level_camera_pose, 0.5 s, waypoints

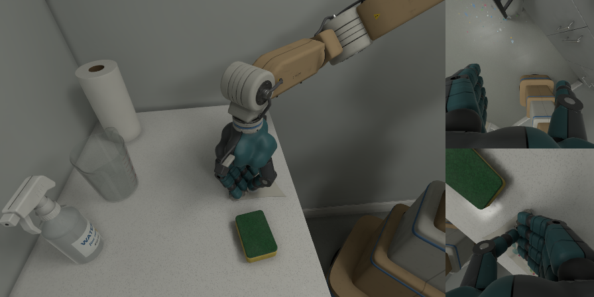R 34 487 382, 1 100 0, -84 1 55, 0, tips 0 -14 180, 43 6 183, 14 6 183, -14 6 183, -43 6 183. L 480 428 -275, 0 100 0, -75 0 66, 156, tips 0 97 180, 43 -93 183, 14 -93 183, -14 -93 183, -43 -93 183. Camera 516, -4 70 72, 100 6 0
R509622345501600500416501555000t500500500i500500500m500500500r500500500l500500500 L620607181500600500425500566156t500500500i500500500m500500500r500500500l500500500

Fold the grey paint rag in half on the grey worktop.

R509618347501600500415501553000t500513495i500495498m500495498r500495498l500495498
